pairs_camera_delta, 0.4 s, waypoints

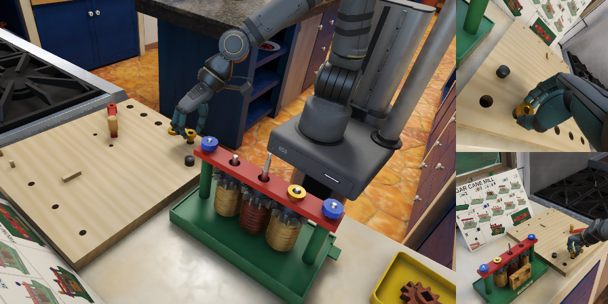R -89 -47 726, -12 79 60, -83 26 -49, 21, tips 12 20 104, 18 54 105, 3 54 105. Base. Camera 471, 11 -79 -61

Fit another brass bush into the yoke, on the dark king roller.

position x=+15 y=-91 z=-73 rotation rx=+0.2 ry=-1.6 rz=-1.1 grip=-15 thumb thumb_x=+1 thumb_y=+8 thumb_z=-1 index index_x=+0 index_y=-6 index_z=-1 middle middle_x=+0 middle_y=-3 middle_z=-1 | base forward=+0 left=+0 turn_left=+0.0
